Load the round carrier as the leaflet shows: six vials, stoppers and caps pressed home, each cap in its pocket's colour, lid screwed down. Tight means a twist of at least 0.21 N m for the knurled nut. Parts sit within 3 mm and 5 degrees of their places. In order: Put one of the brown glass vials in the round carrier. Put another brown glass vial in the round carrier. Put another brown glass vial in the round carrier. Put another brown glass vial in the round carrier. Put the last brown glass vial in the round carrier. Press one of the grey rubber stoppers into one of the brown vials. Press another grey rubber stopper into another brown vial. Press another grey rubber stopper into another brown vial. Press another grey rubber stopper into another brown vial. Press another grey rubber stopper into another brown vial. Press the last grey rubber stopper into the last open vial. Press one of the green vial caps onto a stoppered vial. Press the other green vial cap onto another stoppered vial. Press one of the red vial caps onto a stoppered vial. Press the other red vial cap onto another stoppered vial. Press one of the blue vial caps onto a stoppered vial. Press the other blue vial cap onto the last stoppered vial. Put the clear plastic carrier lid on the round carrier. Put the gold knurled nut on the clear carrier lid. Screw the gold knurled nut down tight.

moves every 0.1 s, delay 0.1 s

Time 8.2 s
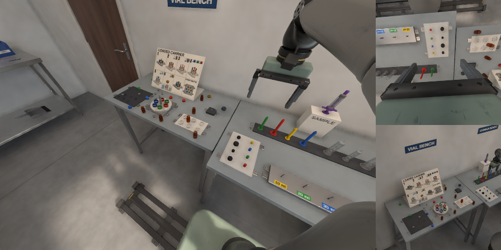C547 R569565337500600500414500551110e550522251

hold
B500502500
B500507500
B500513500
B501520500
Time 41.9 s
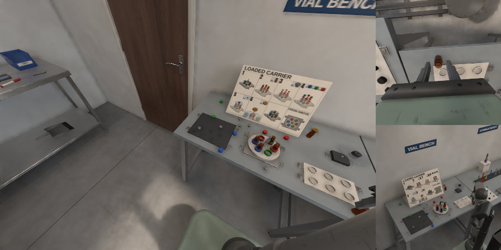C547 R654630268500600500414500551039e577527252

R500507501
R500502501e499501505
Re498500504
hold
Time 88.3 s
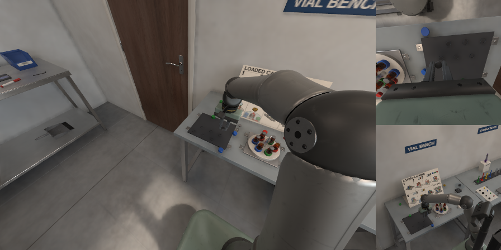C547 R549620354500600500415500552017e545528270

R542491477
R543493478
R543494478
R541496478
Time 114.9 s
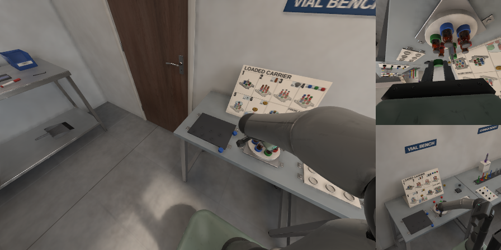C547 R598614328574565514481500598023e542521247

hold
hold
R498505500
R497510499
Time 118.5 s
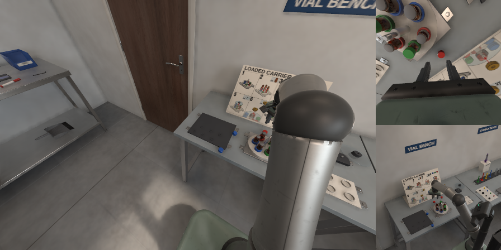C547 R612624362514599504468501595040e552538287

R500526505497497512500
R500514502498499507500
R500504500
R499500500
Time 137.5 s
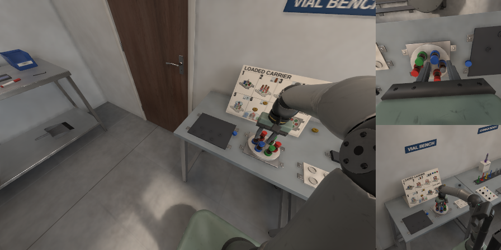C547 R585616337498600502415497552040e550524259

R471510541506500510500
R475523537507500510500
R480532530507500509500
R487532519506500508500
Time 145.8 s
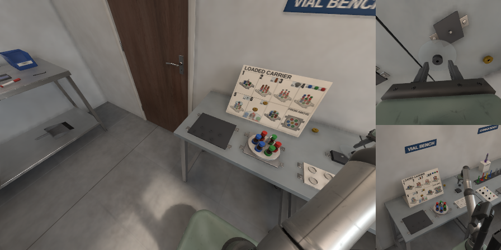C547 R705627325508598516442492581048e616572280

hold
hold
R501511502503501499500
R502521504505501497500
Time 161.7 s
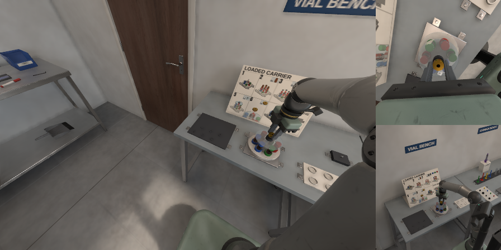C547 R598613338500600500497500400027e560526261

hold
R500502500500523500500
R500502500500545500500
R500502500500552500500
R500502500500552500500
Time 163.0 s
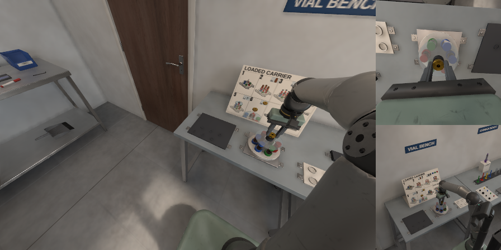C547 R597613338500600500413500549027e556526263

R500502500500553500500
R500502500501553500500
R500502500500553500500
R500502500500553500500e493501504
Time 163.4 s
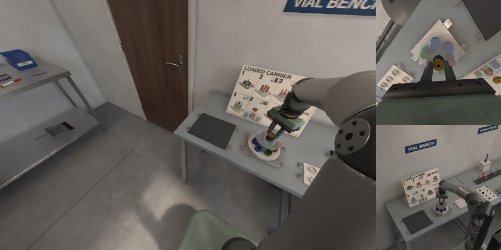C547 R597613338500600500476500597027e555526264

R500501500501553500500
R500501500500552500500
R500501500501553500500
R500501500501553500500
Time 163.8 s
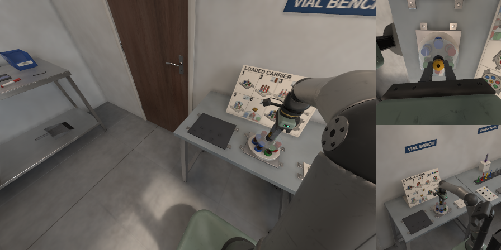C547 R597613338500600500553500585027e552526265

R500501500500552500500
R500501500500552500500
R500501500500552500500
R500501500500550500500
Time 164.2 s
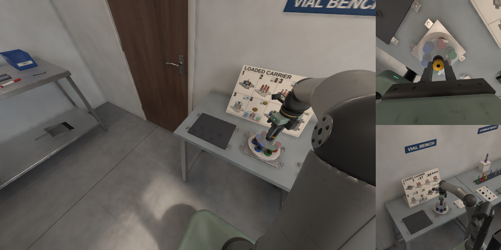C547 R597613338500600500598500519027e550527267

R500501500500539500500
R500501500500528500500e493501503
R500501500500524500500
R500502500500523500500e491502505
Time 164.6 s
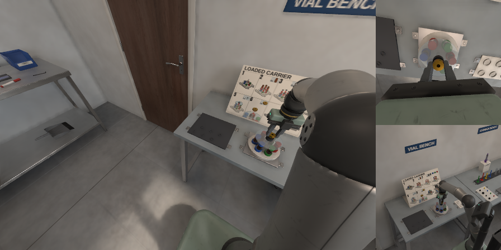C547 R598613338500600500593500464027e547527268

R500501500500518500500e486504508
R500501500500508500500
hold
R500501500500500500500
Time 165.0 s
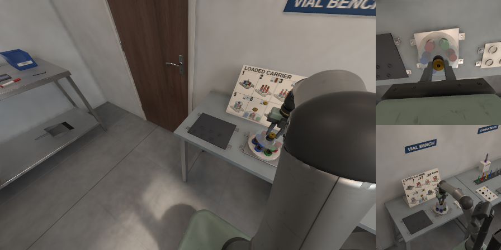C547 R597613338500600500584500445027e543528271

hold
R500501500500500500515
R500501500500499500512
hold
hold
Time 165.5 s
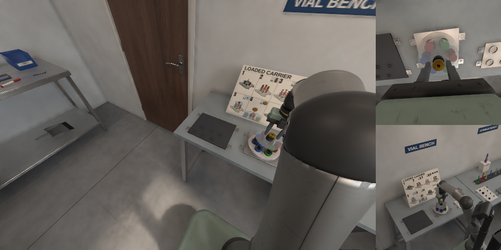C547 R597613338500600500584500445039e543528271

R500500500500496500500
R500500500500489500500
R500500500500477500500
R500500500500461500500
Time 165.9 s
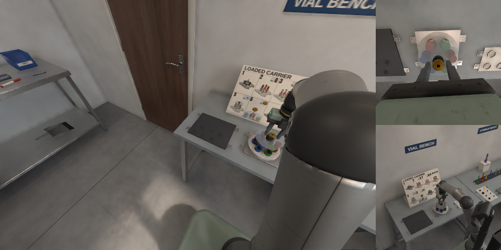C547 R597613338500600500590500457039e544528270

R500500500500450500500
R500500500500447500500
R500500500500447500500
R500500500500447500500
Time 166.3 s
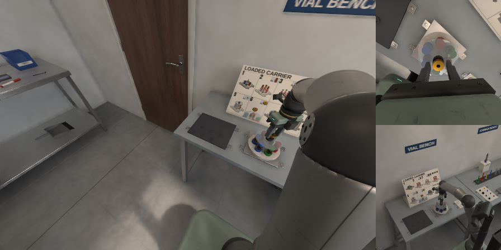C547 R597613338500600500595500530039e547527268

R500500500500447500500
R500500500500447500500
R500500500500447500500
R500500500500447500500
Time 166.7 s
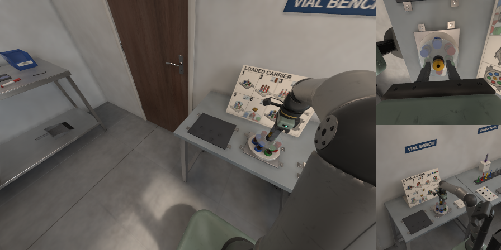C547 R598613338501600500542500591039e550526266

R500500500500447500500
R500500500500447500500
R500500500499448500500
R500500500499448500500
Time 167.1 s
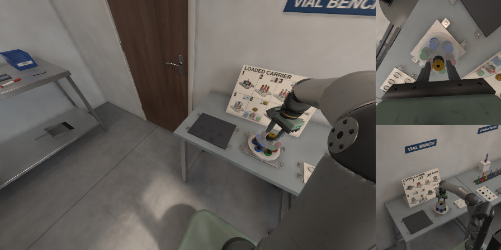C547 R597613338500600500462500593039e553526264

R500500500500447500500e501500499
R500500500500447500500
R499500500500447500500
R500500500500447500500
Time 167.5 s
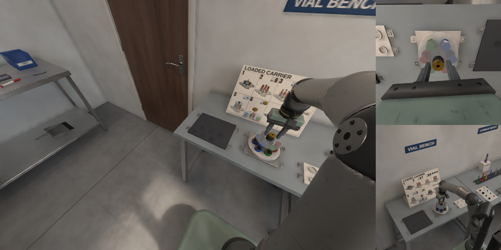C547 R597613338500600500407500536039e554526264

R500500500500447500500
R500500500500447500500
R500499500500447500500
R500500500500448500500
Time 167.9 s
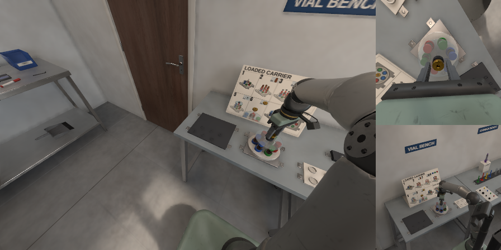C547 R597613338500600500410500456039e556526263

R500500500500447499500
R500500500500447499500
R500500500500447500500
R500500500500447500500
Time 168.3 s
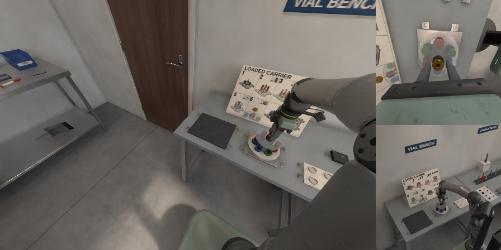C547 R597613338500600500472500404039e558526262

R500500500500458500500
R500500500500479500500
hold
hold
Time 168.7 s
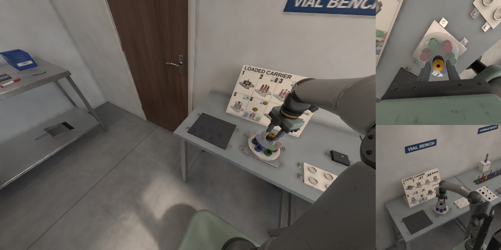C547 R597613338500600500521500402039e560526261

R500500500500500500480
hold
hold
hold
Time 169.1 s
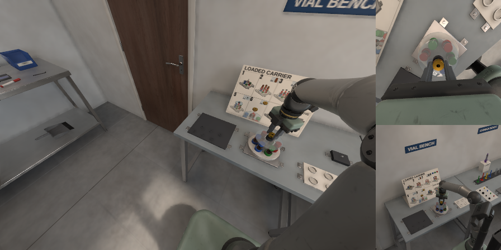C547 R597613338500600500521500402027e560526261

hold
R500500500500500500491
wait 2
R500500500500522500500
R500500500500544500500
R500500500500550500500
R500500500500550500500
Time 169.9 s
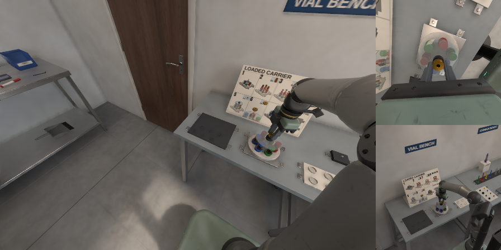C547 R597613338500600500478500402027e559526261

R500500500500551500500
R500500500500551500500
R500500499500550500500e493500503
R500500499500550500500
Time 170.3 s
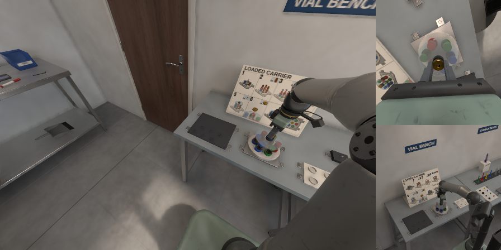C547 R597613338500600500415500447027e558526262

R500500499500551500500
R500500499500551500500
R500500499500551500500
R500500499501551500500
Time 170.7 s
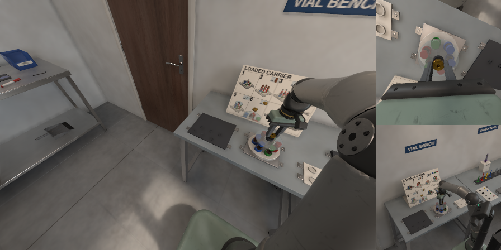C547 R597613338500600500402500522027e555526264

R500500499501550500500
R500500499500550500500
R499500499500551500500
R499500500500551500500
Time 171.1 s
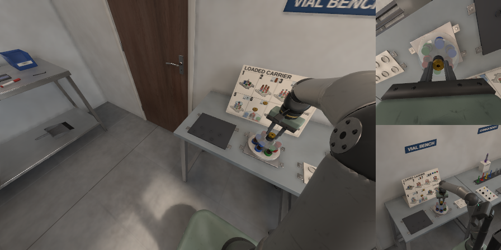C547 R598613338500600500447500584027e554526264

R499500500500551501500
R499500500500551500500
R499500500500550500500e492501504
R499500500501550500500
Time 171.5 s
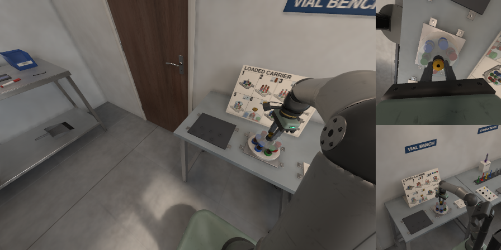C547 R597613338500600500522500597027e552526266

R499500500501551500500
R499500500501550500500
R499500500501550500500
R500500500501551500500
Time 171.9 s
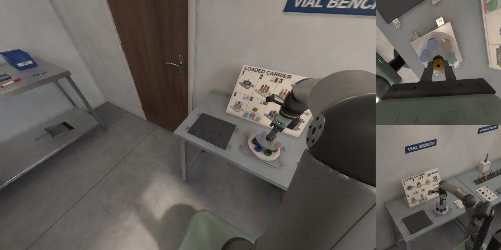C547 R597613338500600500584500554027e549527267

R500500500500551500500
R500500500500551500500
R500500500500550500500
R500499500500547500500e489503506
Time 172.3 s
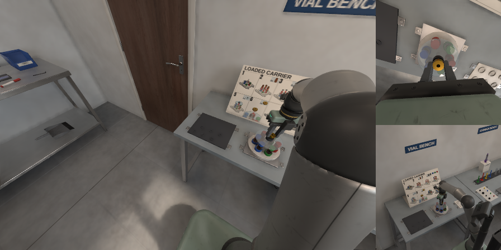C547 R597614338500600500597500478027e546528269

R500499500500529500500
R500499500500509500500
hold
hold
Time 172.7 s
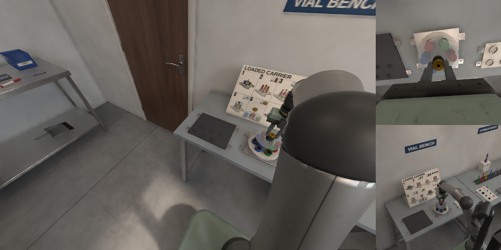C547 R597613338500600500584500445027e543528271

R500499500500500500515
R500499500500500500512
hold
hold
R500501500500496500500
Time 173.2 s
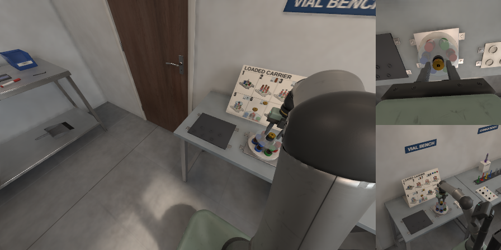C547 R597613338500600500584500445039e543528271

R500501500500488500500
R500501500500474500500
R500501500500459500500
R500500500500450500500
